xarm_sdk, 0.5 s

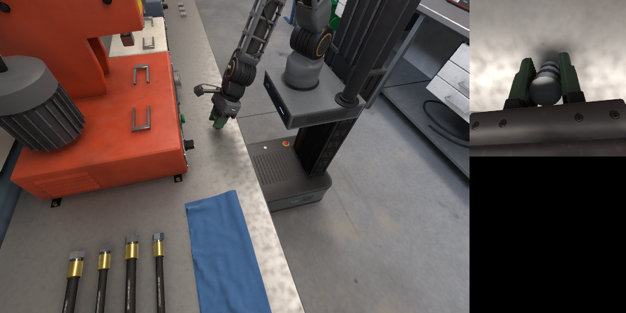R 447 169 29, 45 8 -89, 18 -98 1, 27. Camera 525 728 578, -15 -58 -80, -97 24 1
arm.set_servo_cartesian([447.5, 168.7, 29.3, 179.5, -27.3, 10.8])
arm.set_gripper_position(244)

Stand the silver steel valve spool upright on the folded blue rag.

arm.set_servo_cartesian([449.0, 178.0, 46.7, 179.6, -27.3, 11.0])
arm.set_gripper_position(204)
